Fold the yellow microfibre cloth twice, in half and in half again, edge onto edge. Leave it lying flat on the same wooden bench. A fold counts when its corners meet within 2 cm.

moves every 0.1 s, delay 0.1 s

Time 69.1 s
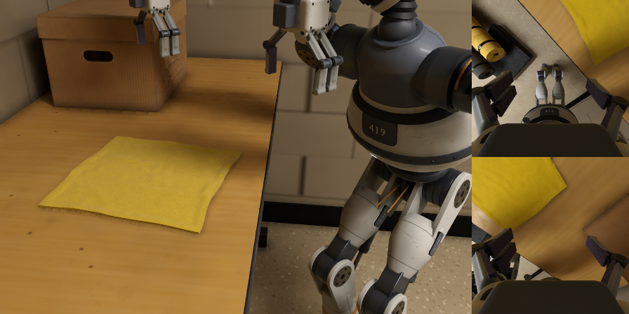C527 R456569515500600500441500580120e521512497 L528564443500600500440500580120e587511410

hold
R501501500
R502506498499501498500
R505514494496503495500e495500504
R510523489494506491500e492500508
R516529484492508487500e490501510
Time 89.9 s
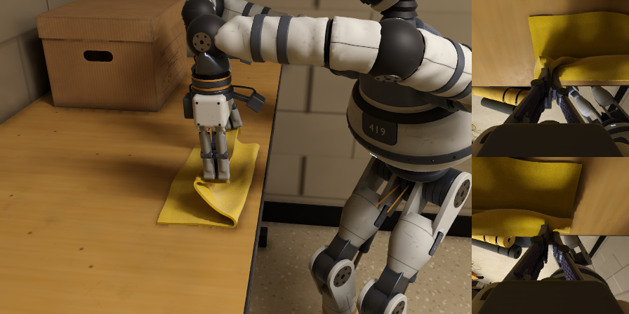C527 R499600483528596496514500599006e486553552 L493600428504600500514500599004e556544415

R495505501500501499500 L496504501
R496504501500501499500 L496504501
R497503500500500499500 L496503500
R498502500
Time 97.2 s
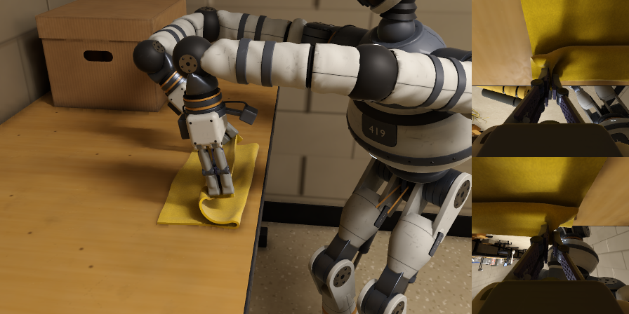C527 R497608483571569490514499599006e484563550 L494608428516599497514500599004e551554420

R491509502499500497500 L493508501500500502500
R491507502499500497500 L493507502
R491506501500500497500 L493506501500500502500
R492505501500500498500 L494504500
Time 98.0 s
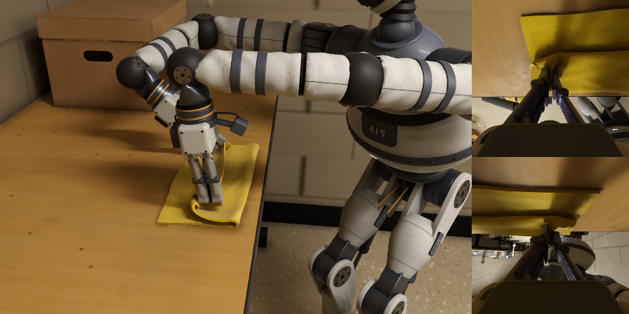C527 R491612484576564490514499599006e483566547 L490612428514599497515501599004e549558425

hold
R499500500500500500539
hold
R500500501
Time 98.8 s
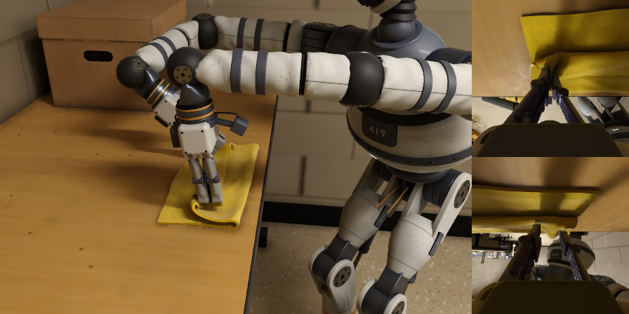C527 R491612484576564490514499599045e483566547 L490612428513599497514501599004e549558425

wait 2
R500500501
R499500503
R498500506
R496500506
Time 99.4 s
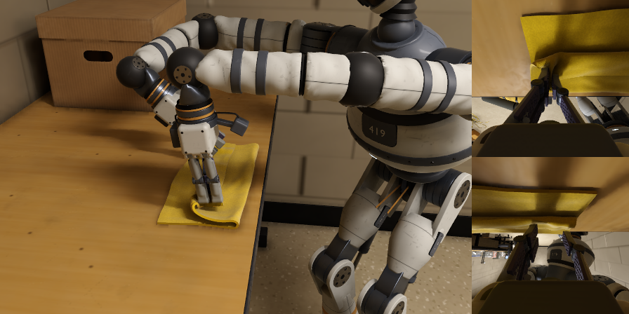C527 R491612485576564490514499599045e483566547 L490612428513599497514501599004e549558425

R493500506
R490500505
R487499505
R484498504
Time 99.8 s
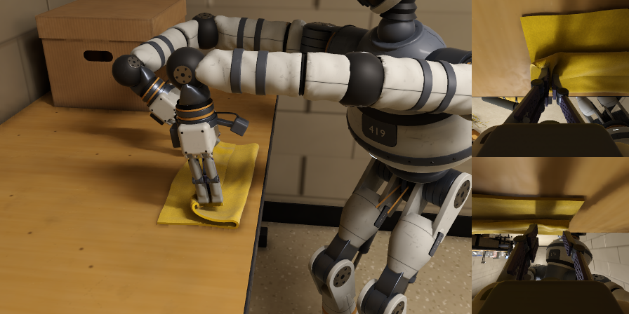C527 R486612488576564489514499599045e483566547 L490612428513599497514501599004e549558425

R482495503500500501500
R481492502500500503500e498500492
R481489502501500505500
R482486503501500506500
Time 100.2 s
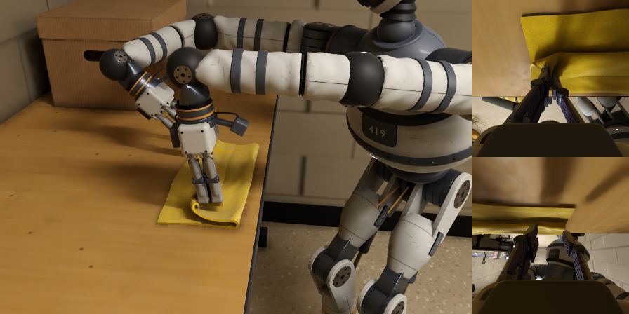C527 R480609489575566489515500599045e483565545 L490612428513599497514501599004e549558425

R484483502501500507500
R487482502501500508500
R491482501502500508500e502482499
R494483501501499507500
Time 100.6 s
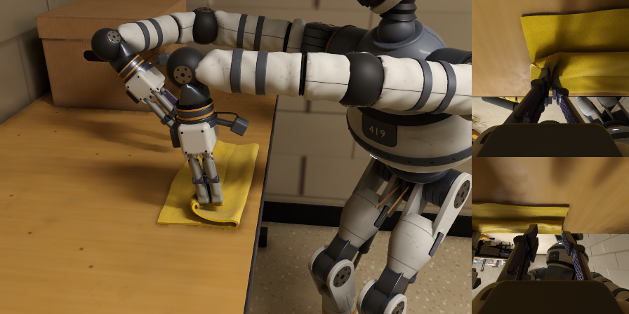C527 R473601490566574490515499599045e483559543 L490612428514599497514501599004e549558425

R497489501
R499497501501500501500
R500500500
R500500499500500500500
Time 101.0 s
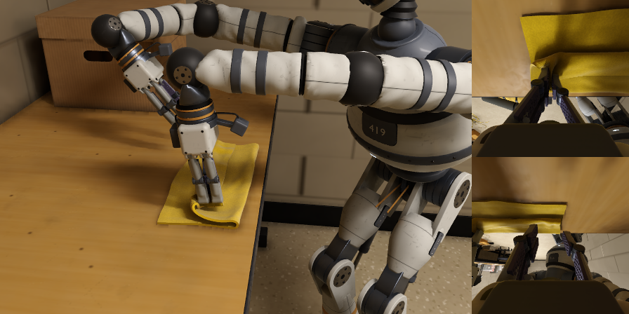C527 R472598491564577491515499599045e483557543 L490612428514599497514501599004e549558425

R501500500499500500533
R501500500499498501500
R501500500498496503500
R502500500498494504500
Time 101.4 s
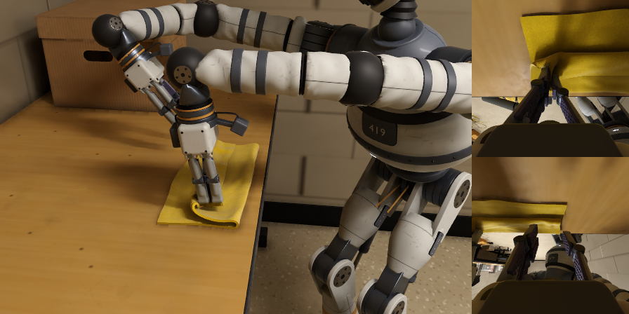C527 R472598491563578492512501599045e483557544 L490612428514599497514501599004e549558425

R504500501497494504500
R505501500497493504500
R505502500496492505500
R505501500496491506500
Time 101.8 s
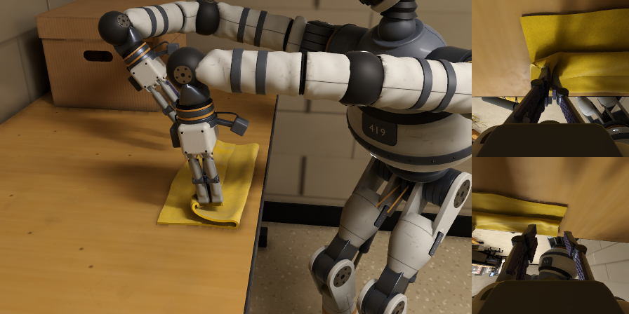C527 R474599491559581495503505600059e484556545 L490612428514599497514501599004e549558425

R504500500496490507500
R505500501495489507500
R506501501495489507500
R506502500495488507500
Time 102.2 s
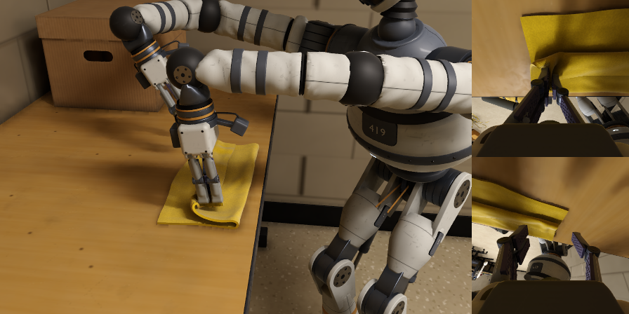C527 R477599491550587497485512598078e485555549 L490612428514599497514501599004e549558425

R506502500495487508500
R507502499494487508500
R507502500494487508500
R507502500494486509500
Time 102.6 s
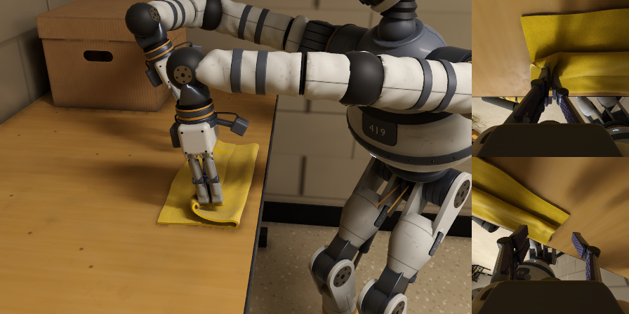C527 R479600491539592499464516592078e486554552 L490612428514599497514501599004e549558425

R508502500493486509500
R508502499493486509500
R507502500494486508500
R507502500496485506500e501504505
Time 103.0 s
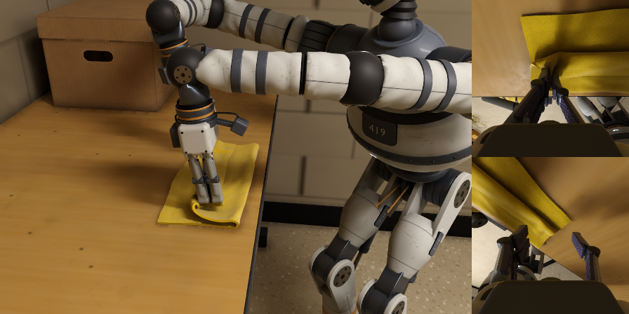C527 R483601491526597497444518581078e488554556 L490612428514599497514501599004e549558425

R507503499498484505500
R507504499498484504500
R507504499498485504500
R507505499498485504500
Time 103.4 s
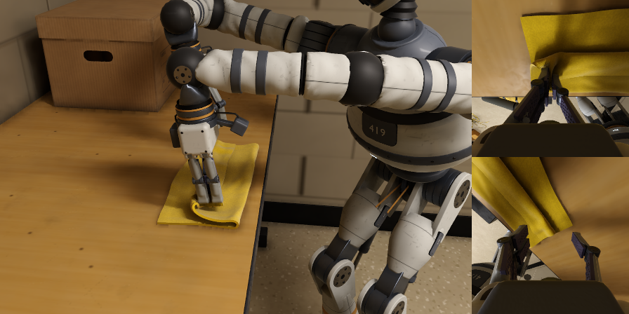C527 R486603491519598499426515565078e488555557 L490612428514599497514501599004e549558425

R506505499499485504500
R506506499499486504500
R507507499498487504500
R507507500498488504500
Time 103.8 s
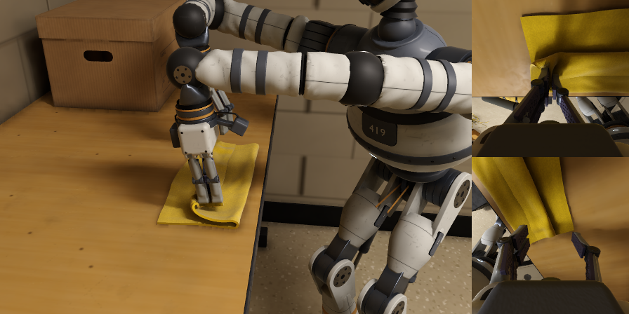C527 R488606490513599501413511548078e487555556 L490612428514599497514501599004e549558425

R506507500499488503500
R505506499499488503500
R505505499499489503500
R505505499498490503500
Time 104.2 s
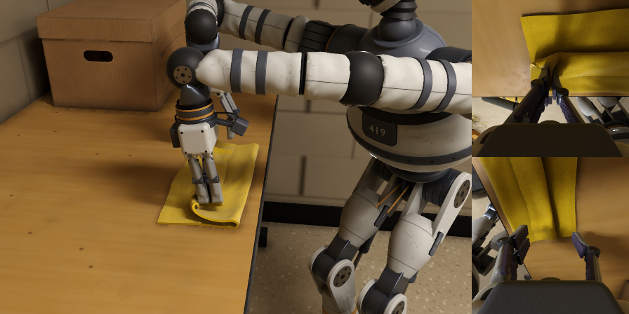C527 R490608490508600501406508533078e487556556 L490612428514599497514501599004e549558425

R505506499499491502500
R504506499499492502500
R503505499499493502500
R502504499499494502500
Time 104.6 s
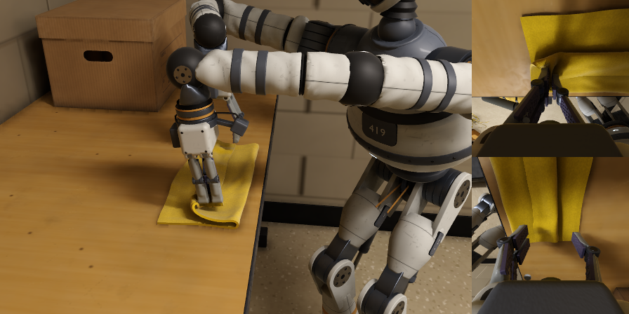C527 R492611489504600500402504520078e487556557 L490612428514599497514501599004e549558425

R502503500499495501500
R502502500
R501501500500499500500
hold
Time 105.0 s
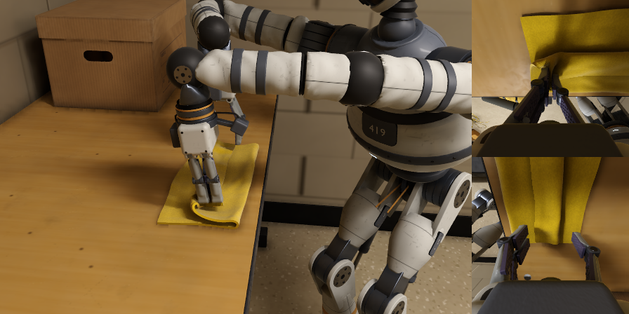C527 R493612489503600500401503515078e487556557 L490612428513599497514501599004e549558425

hold
R500502500
R500504500
R500506500e499505500
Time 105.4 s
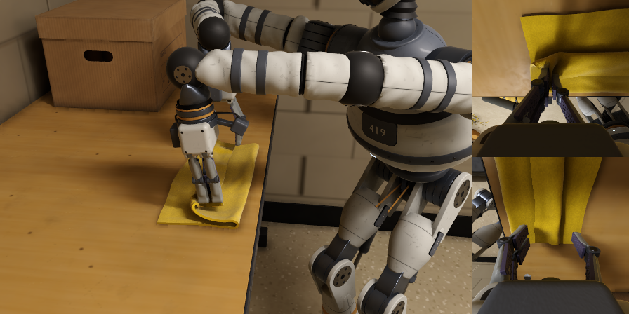C527 R493612489503600500401503515078e487557557 L490612428513599497514501599004e549558425

R500507500
R501508500500500501500
R501508500
R501508500
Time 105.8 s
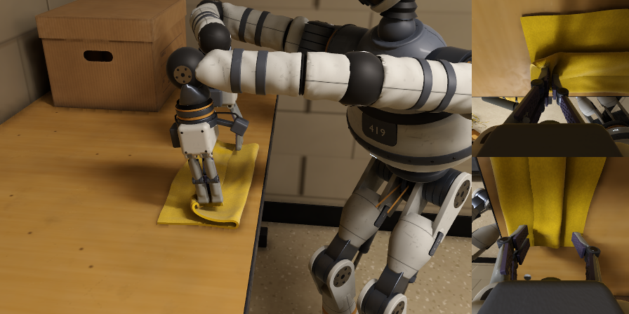C527 R493616489502600500401502515078e487558556 L490612428513599497514501599004e549558425

R501508500
R501507500
R500505500
R500502500500500501500
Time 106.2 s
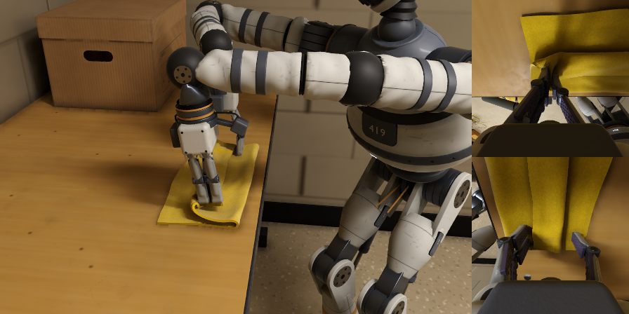C527 R493619489502600500401502515078e487559556 L490612428513599497514501599004e549558425

R500501500
hold
hold
R497499500500500500490
R495499501
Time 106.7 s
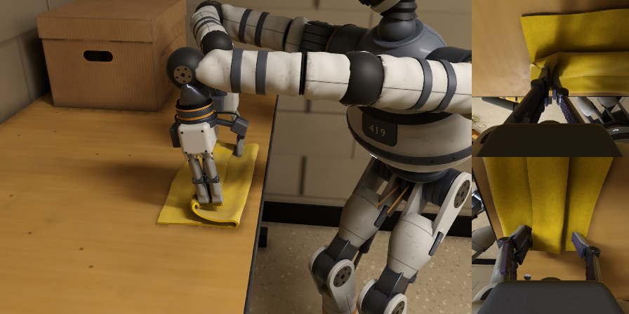C527 R493619489502600500401502515079e487559556 L490612428513599497514501599004e549558425

R495499501
hold
hold
R500500500500500500497
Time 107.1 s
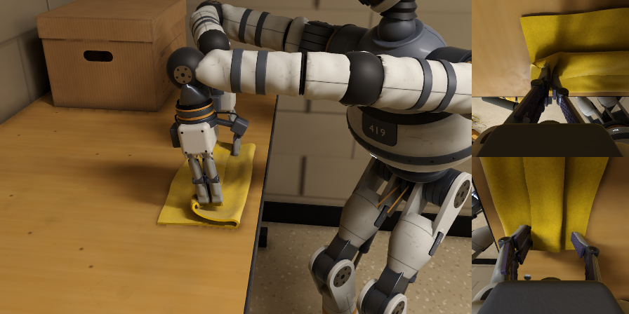C527 R492618489502600500401502515068e487559557 L490612428513599497514501599004e549558425

hold
hold
R498500500500500500489
R496500500
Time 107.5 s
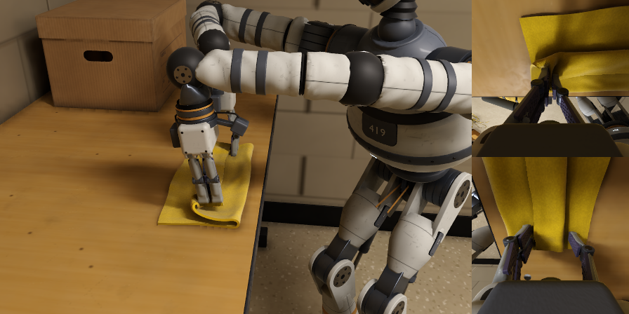C527 R492618489502600500401502515064e487559557 L490612428513599497514501599004e549558425

R496500500
hold
hold
hold
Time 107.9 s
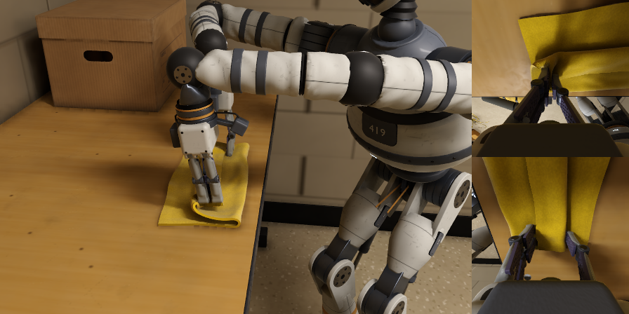C527 R491618489502600500401502515056e487559557 L490612428513599497514501599004e549558425

R497500501500500500490
R495500501
R496500501
hold
R499500500500500501497
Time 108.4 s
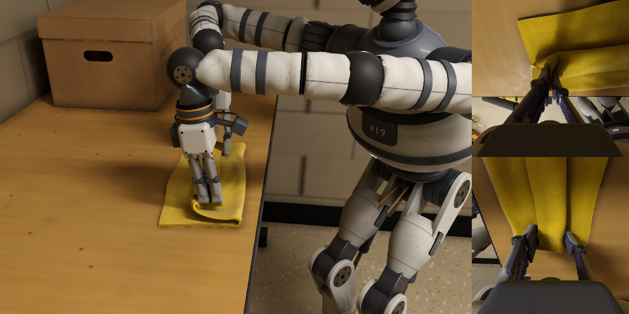C527 R489618490503600500401503515046e487559557 L490612428513599497514501599004e549558425

hold
hold
hold
R500499499
R500498498
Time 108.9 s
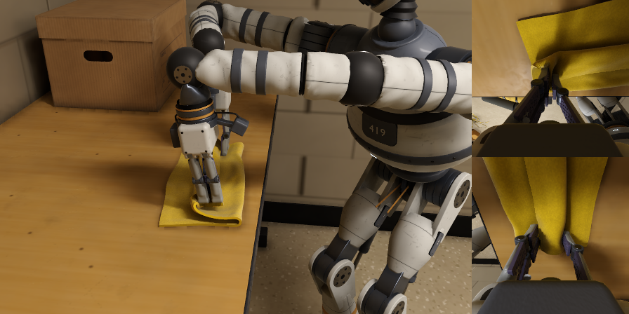C527 R489618490502600500401502515043e487559557 L490612428513599497514501599004e549558425

R500497499
R500497499
R500498500
hold
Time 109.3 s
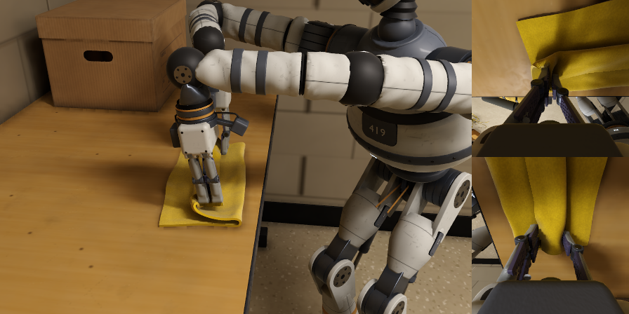C527 R489617489502600500401502515043e487558557 L490612428513599497514501599004e549558425

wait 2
R498499500500500500490
R496499500
hold
R499500501
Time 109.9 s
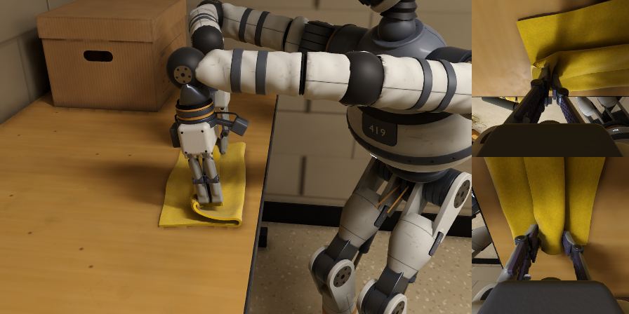C527 R488616489502600500401502515043e487558557 L490612428513599497514501599004e549558425

hold
hold
hold
hold
R497500500500500500490
